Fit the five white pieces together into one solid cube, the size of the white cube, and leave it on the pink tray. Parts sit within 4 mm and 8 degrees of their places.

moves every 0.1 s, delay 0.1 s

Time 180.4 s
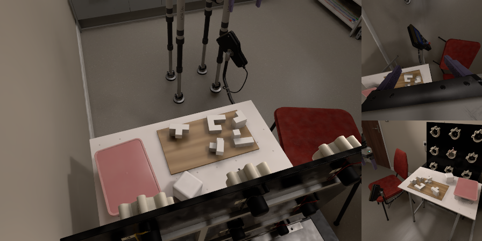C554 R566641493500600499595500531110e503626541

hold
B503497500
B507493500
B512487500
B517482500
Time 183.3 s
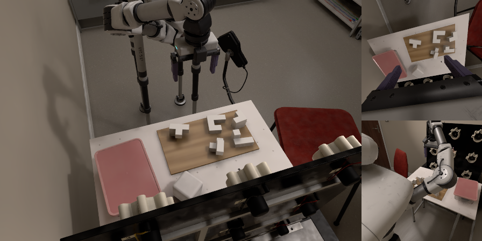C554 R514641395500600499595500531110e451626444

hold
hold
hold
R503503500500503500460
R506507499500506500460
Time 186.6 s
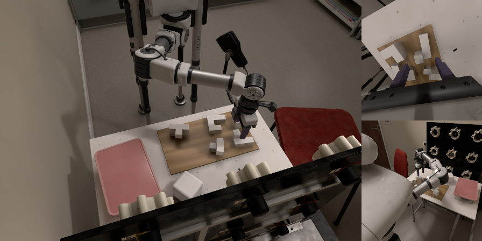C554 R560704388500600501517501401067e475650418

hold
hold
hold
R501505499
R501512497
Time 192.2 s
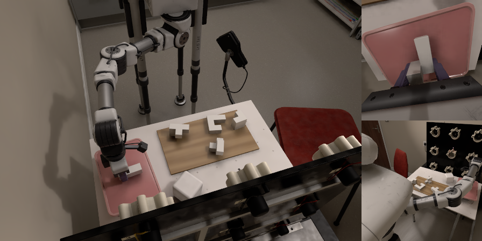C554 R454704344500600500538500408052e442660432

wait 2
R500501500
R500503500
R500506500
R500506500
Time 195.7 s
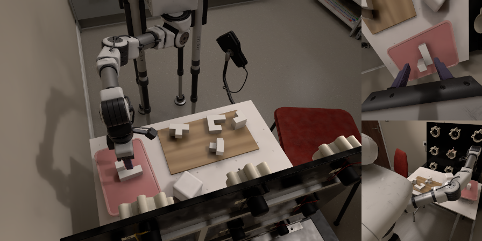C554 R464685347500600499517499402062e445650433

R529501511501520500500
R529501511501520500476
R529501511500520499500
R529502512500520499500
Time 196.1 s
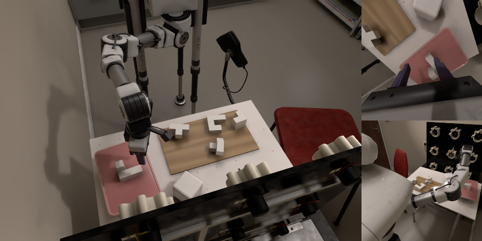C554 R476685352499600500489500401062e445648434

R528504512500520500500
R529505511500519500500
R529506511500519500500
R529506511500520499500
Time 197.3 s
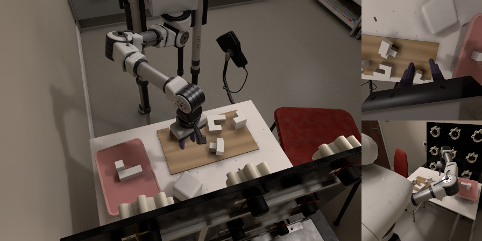C554 R511693365500600500419500442038e450644432

R529507511500520500500e509507491
R529507511500520500500e509511489
R529507511500520499500
R528506511500519500500
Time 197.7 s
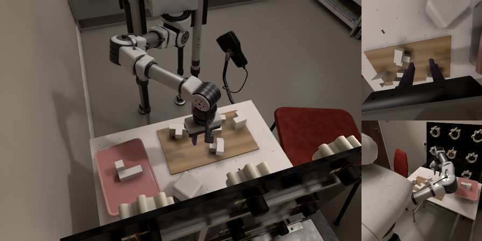C554 R523696370500600500406500467038e454646429

R529507512500519500500
R529507511500520500500e514504491
R528507511500519500500e513511489
R525508510500517500500e513509490
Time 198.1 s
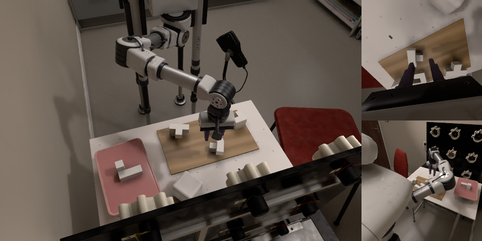C554 R534698374500600500400500494038e459645426

R520513508500514500500
R514517506500510500500
R507518503500505500500
R503515501500502500500
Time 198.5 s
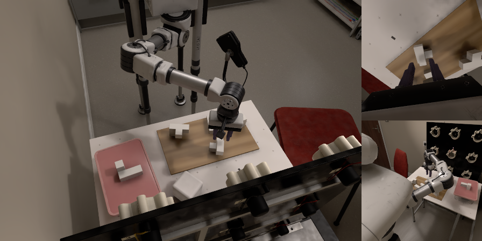C554 R542704377500600500401500512038e464648423

R501509500
R501504500
hold
hold
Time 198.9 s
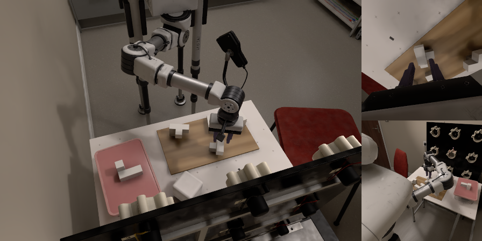C554 R542707377500600500401500513038e464650422

hold
R500505501
R500510501
R500517501
R500520500
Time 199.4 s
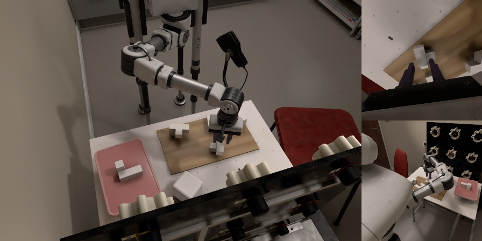C554 R542710378500600500401500513038e464651422

R500519500
R500514500
hold
R500502500
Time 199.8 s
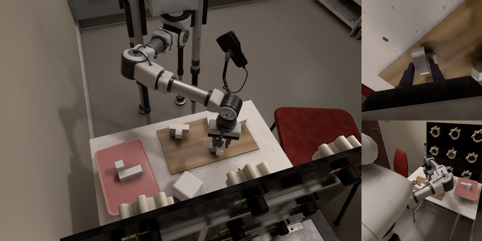C554 R542717378500600500401500513038e463654421

hold
R500500500500500499477
hold
hold
hold
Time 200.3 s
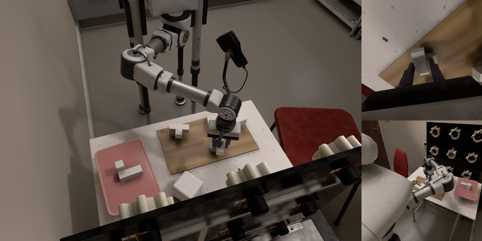C554 R542717378501600500401501513038e463654421

hold
hold
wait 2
R500492500
R500483500
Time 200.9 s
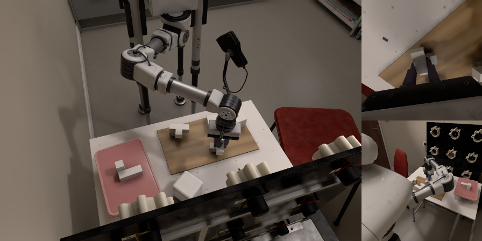C554 R542717378501600500401501513025e463654421

R500470499
R499462499
R500455499
R499454500501500501500
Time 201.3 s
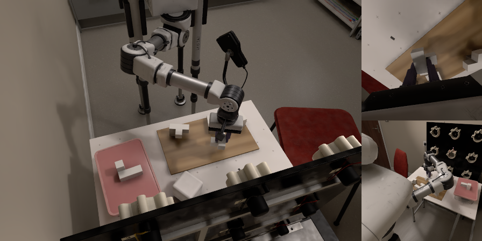C554 R542704377501600500401501512025e463649422

R495453498501499501500
R488455496500497500500
R475462493500495500500
R464471491500493500500
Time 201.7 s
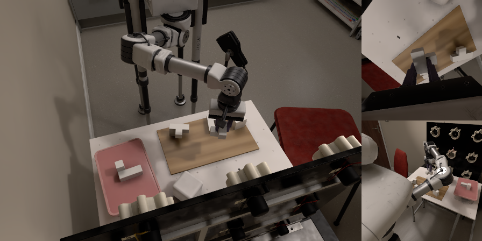C554 R539685377500600500400500510025e465641425

R454482487500491500500
R449491486500490500500
R446498485500489501500
R445501485500489500500
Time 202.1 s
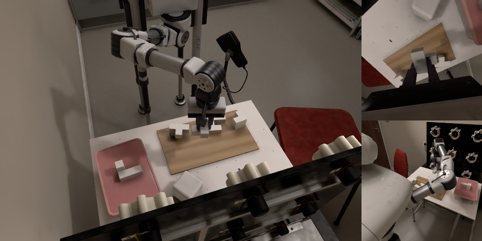C554 R520679372500600500400500497025e456640430

R445501486500489500500
R445500485500490500500
R446500485500489501500
R445500485500489500500
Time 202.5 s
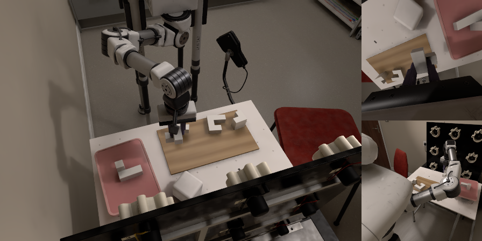C554 R498679366501600500402501482025e446643435

R445500486500489500500
R447500486500490500500
R454504487500491501500
R463510488499493501500
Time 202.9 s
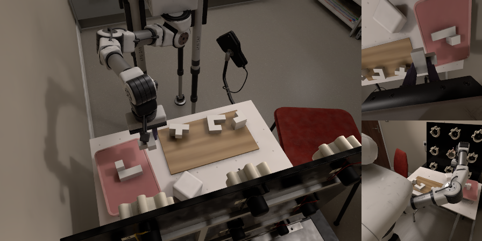C554 R476679360501600501406501467025e441646438

R477519490499495501500
R488526492
R495531494
R497531494
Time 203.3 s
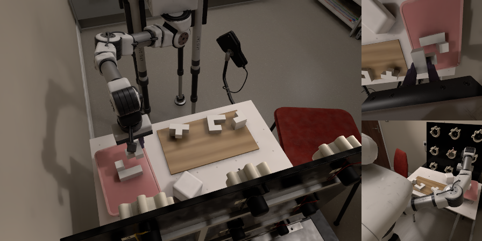C554 R467687356500600500408500462025e438650439

R498525496
R499518497
R499510498
R499505499
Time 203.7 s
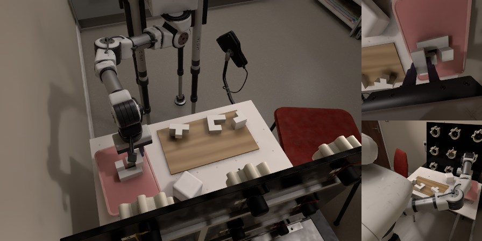C554 R466697355500600500408500462025e437655438

hold
R500500500
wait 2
R499503497
R498506494
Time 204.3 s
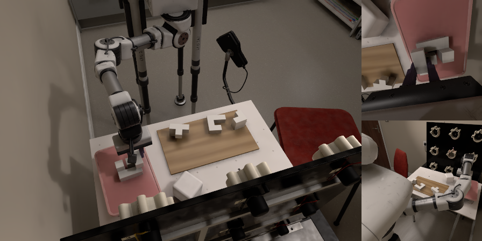C554 R466698354500600500408500462025e437656438

R497508494
R498507495
R499505497
hold
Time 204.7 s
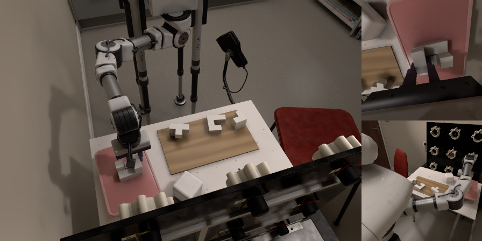C554 R465700352500600500408500462025e438657437

hold
hold
R500500500500501500510
hold
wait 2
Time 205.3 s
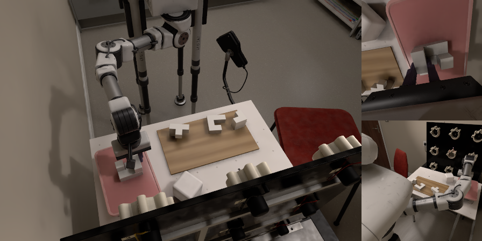C554 R465701352500600500407500463025e438657436

hold
hold
R500496500
R500488500
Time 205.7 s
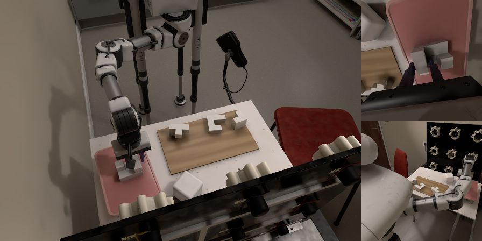C554 R465701352500600500407500463035e438657436

R500478500
R501468501
R505467505500501500500
R511473512500503500500
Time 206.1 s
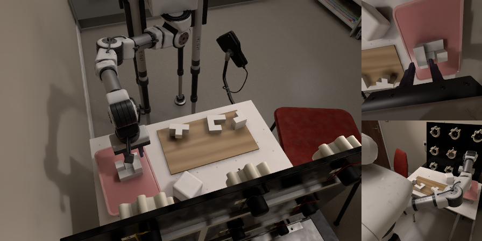C554 R465691352500600500407500463035e440653436

R520484523500507500500
R528493534500510500500e486496515
R535500541500512499540
R537506544501512499540
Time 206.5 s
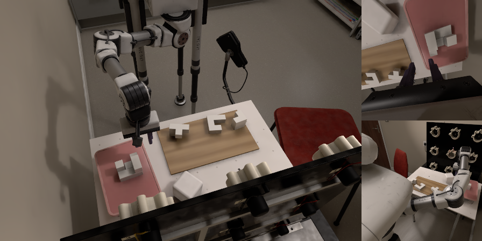C554 R474685363499600499404499472035e437649440

R537512544501512499540
R537517543501512500540
R536522542501512500540
R535525541501512499528
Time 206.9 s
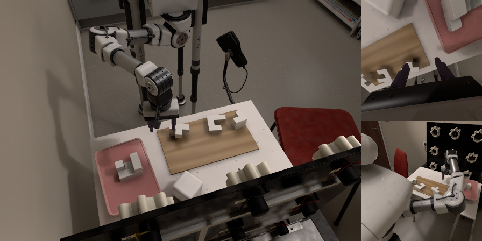C554 R489690380499600499401499489072e432648447

R532528538501511499500
R526530531501509499500
R519529521501506500500
R510524511
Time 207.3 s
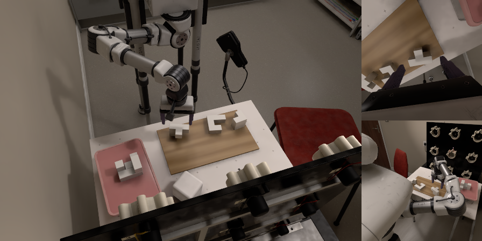C554 R501702394500600500400500503093e430649448

R504516504
R501508501500500499500
R500503500
hold
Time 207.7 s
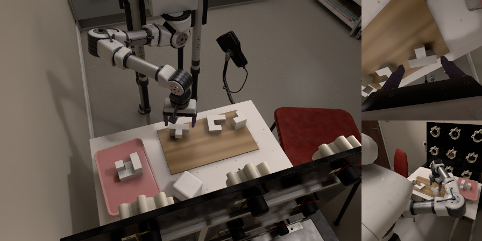C554 R503707395500600500400500505093e430652448

hold
hold
R499504501
R499509501
R499516501
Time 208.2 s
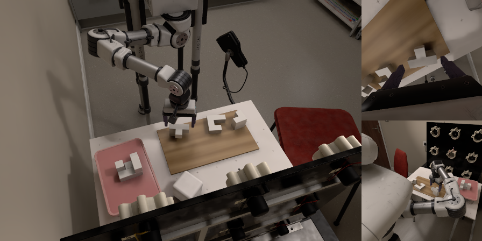C554 R503709395500600500400500505093e429652448

R499520501
R500518501
R500513500
hold
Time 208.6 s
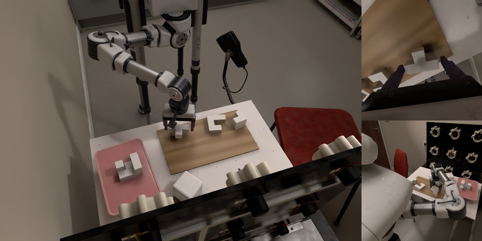C554 R502716396500600500400500505093e428655447

R500502500
hold
R500500500500500500474
hold
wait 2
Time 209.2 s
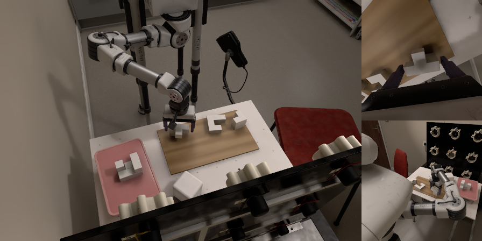C554 R502717396500600500400500505093e428656447

hold
hold
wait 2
R500493500
R500484500
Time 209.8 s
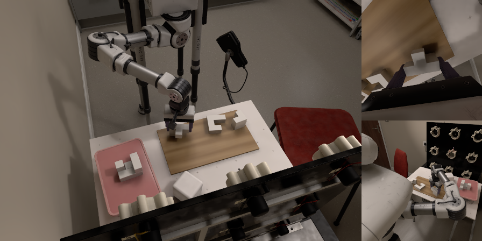C554 R502717396500600500400500505078e428656447

R500472500
R499463499
R499457499
R499456499e505483503
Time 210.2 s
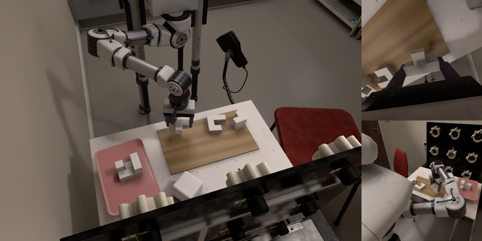C554 R502707396500600500400500504078e429651448

R497455497e505484503
R493456494500498500500
R484461487500496500500
R476469481500494500500
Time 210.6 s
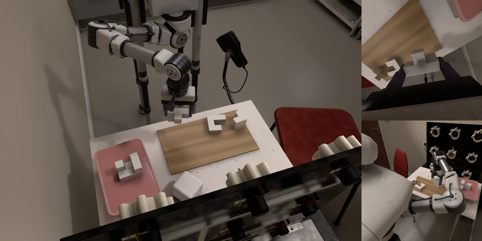C554 R501688395500600500400500504078e431644450

R467480474500492500500
R461489470499490501500
R457496467499489501500
R456499466499488501500
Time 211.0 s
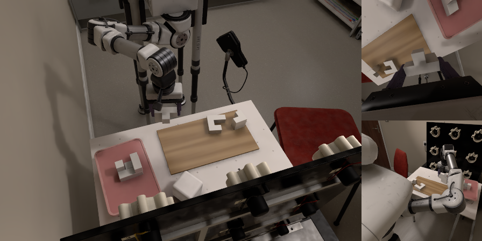C554 R489679385501600500400501493078e431644450

R456501466500488500500
R456501466500488500500
R457501466499489500500
R459501468499489501500
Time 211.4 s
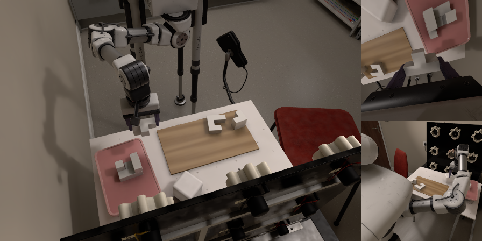C554 R471678372501600501403501476078e431647448

R466506472499491501500
R475511477499493501500
R487520484499496501500
R495526489
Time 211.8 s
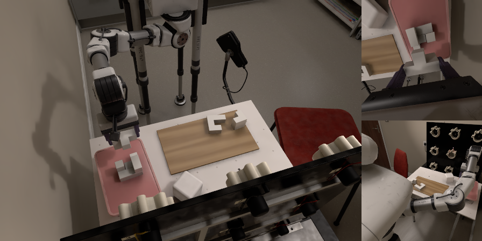C554 R457680360501600500407501464078e434650443

R501524493
R502518495
R502509498
R501505499
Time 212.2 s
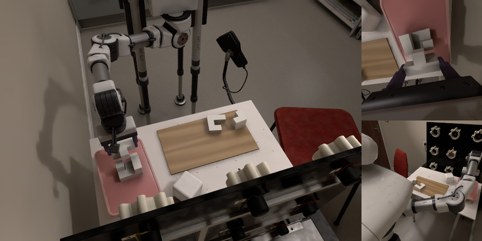C554 R456689357500600500407500463078e434654442

hold
hold
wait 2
R500502499
R500504498
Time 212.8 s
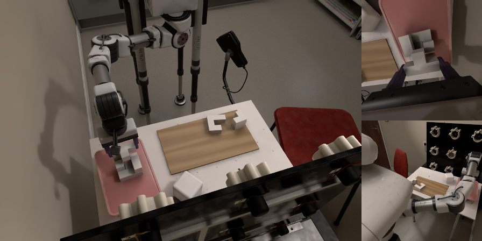C554 R456691357500600500407500463078e434655441

R501506498500499500500
R501505498
R501505498
R501505499
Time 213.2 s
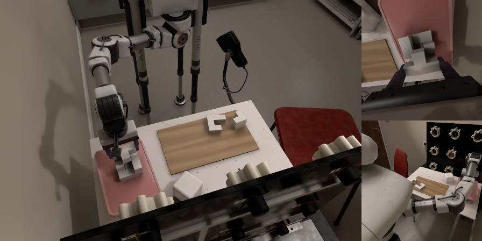C554 R456693356500600500408500462078e434656441

R500506500
R500506500
R500506499
R501506499
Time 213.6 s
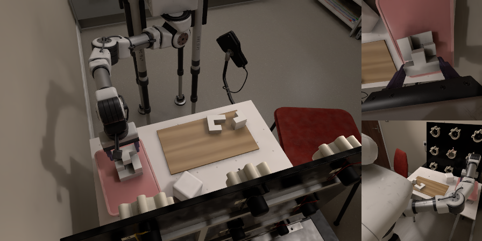C554 R456695356500600500408500462078e434657441

R500506499
R500506500
R500506500
R501506499
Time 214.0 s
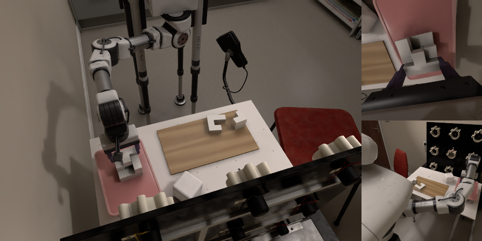C554 R456697355500600500408500462078e433658441

R501506499
R500506500
R500505500
R500503500
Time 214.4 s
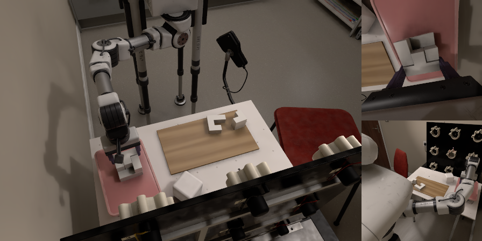C554 R456700355500600500408500462078e433659441

hold
hold
R500502500500500500510
hold
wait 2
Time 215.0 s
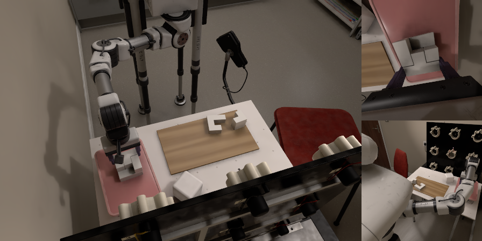C554 R456701355500600500408500462082e433659440

hold
hold
R500495500
R500487500
R500477500
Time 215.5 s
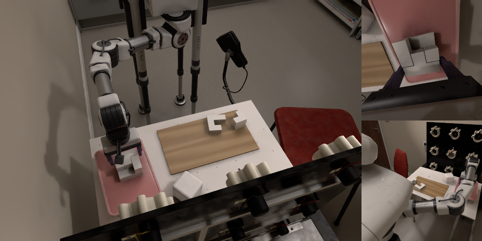C554 R456701355500600500408500462088e433659441

R501469500
R506468503500497500500
R514474507500494500500
R525485513500490500500
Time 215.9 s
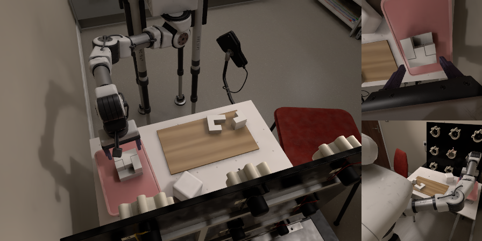C554 R457689355500600500408500461088e435654440

R536494518500485500500
R544499523500481500500
R548501525501480499500e500491504
R549503525501480499479e502490502
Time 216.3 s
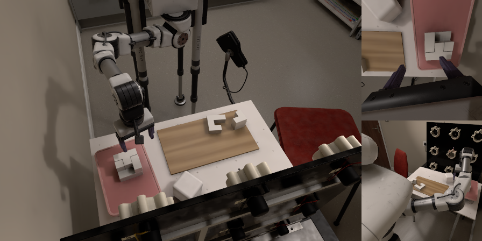C554 R471686362499600499418499443088e435652442

R549505525501480499500
R549506525500479499500
R549507525500479500500
R549508525500480500500
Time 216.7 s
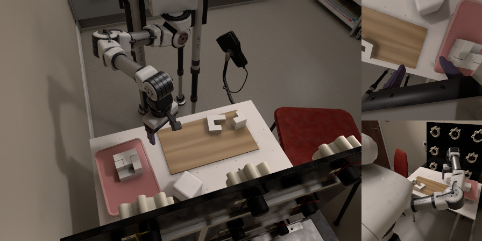C554 R491687372500600500437500422088e436649441

R549509525501480500500
R548509525501480499500
R549508525501479499500
R549508525500479499500
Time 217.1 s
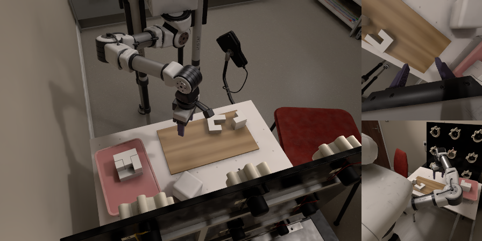C554 R510691382500600500462500408067e441650436

R549509525500479500500
R548509525500480500500
R548509525500480500500
R548508524500480499500
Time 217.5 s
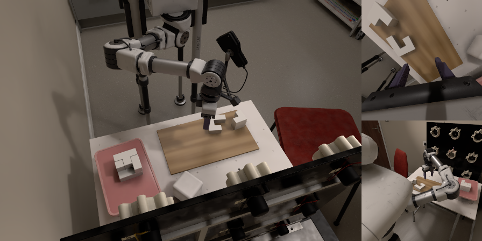C554 R530694393500600500490500400067e450652429

R549508525501479499500
R548508524501480500500
R548509524500480500500
R542511522500482500500
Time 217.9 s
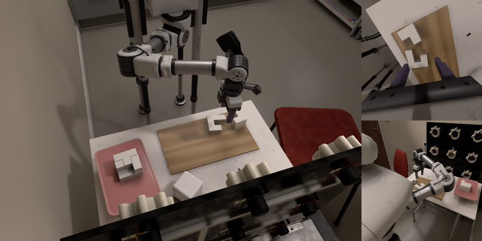C554 R550698403500600500519500402067e463653421

R533515518500486499500
R522518511500491499500
R511519506500495499500
R504514502
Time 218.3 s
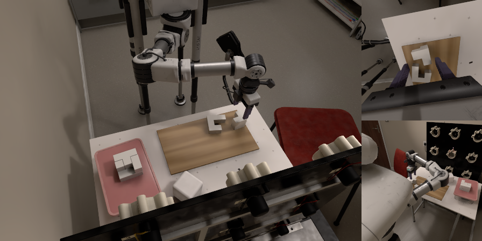C554 R564703410500600500539500408067e475655417

R501508501
hold
hold
hold
